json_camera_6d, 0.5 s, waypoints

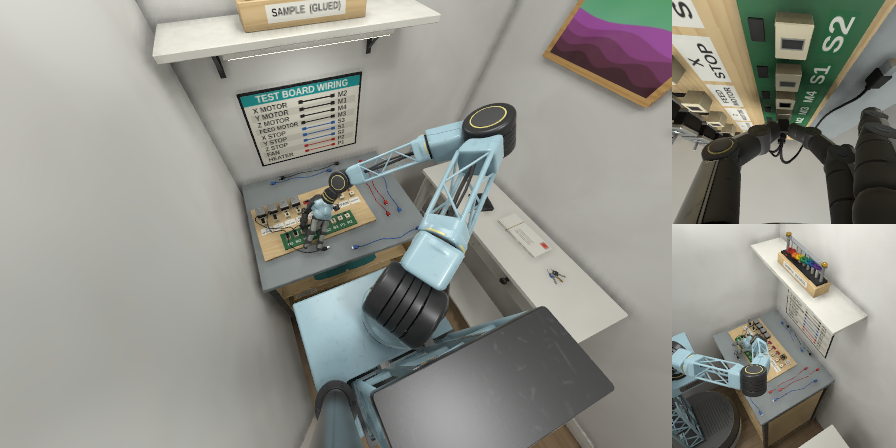R -137 15 982, -58 64 51, 41 76 -50, 7, tips 0 -16 174, 30 107 171, 0 14 176, -30 94 176. Base. Camera 900, 0 -54 -84
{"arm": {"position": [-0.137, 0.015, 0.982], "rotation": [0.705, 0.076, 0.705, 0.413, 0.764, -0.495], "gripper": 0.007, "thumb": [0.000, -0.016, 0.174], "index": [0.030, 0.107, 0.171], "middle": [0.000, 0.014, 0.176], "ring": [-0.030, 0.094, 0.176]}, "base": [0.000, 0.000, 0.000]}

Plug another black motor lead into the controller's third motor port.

{"arm": {"position": [-0.138, 0.019, 0.990], "rotation": [0.707, 0.076, 0.704, 0.411, 0.765, -0.496], "gripper": 0.000, "thumb": [0.000, 0.004, 0.165], "index": [0.030, 0.108, 0.170], "middle": [0.000, -0.018, 0.160], "ring": [-0.030, 0.094, 0.177]}, "base": [0.000, 0.000, 0.000]}
